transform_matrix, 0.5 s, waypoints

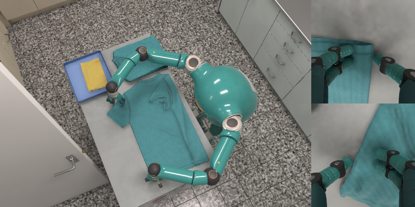R 619 -284 20, 0 0 -100, -84 55 -1, 34, tips 0 -26 145, 12 25 146, -12 25 146. L 608 263 18, 0 0 -100, 100 -6 0, 31, tips 0 24 145, 12 -24 147, -12 -23 147. Base. Camera 724 538 1794, -17 -36 -92, -89 45 -1
right matrix: -0.546 -0.838 0.005 0.619 -0.838 0.545 -0.004 -0.284 0.000 -0.006 -1.000 0.020; gripper: 0.034; thumb: 0.000 -0.026 0.145; index: 0.012 0.025 0.146; middle: -0.012 0.025 0.146
left matrix: 0.058 0.998 0.001 0.608 0.998 -0.058 0.002 0.263 0.002 0.001 -1.000 0.018; gripper: 0.031; thumb: 0.000 0.024 0.145; index: 0.012 -0.024 0.147; middle: -0.012 -0.023 0.147
base: 0.000 0.000 0.000

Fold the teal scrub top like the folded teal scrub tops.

right matrix: -0.546 -0.838 0.004 0.619 -0.838 0.546 -0.004 -0.285 0.001 -0.006 -1.000 0.017; gripper: 0.020; thumb: 0.000 -0.015 0.143; index: 0.012 0.017 0.145; middle: -0.012 0.017 0.145
left matrix: 0.058 0.998 0.002 0.609 0.998 -0.058 0.002 0.263 0.002 0.002 -1.000 0.015; gripper: 0.001; thumb: 0.000 0.008 0.140; index: 0.012 -0.010 0.143; middle: -0.012 -0.010 0.143
